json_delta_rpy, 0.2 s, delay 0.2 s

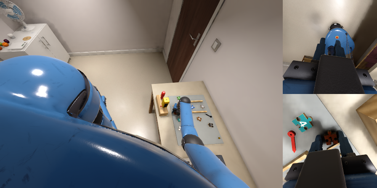R 544 -61 25, 0 0 -100, -11 99 0, 44. L 219 471 171, 0 0 -100, 64 -77 0, 26. Base. Camera 89 35 914, 45 27 -85, 52 -86 0

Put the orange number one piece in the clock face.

{"right": {"grip": 0.31}}
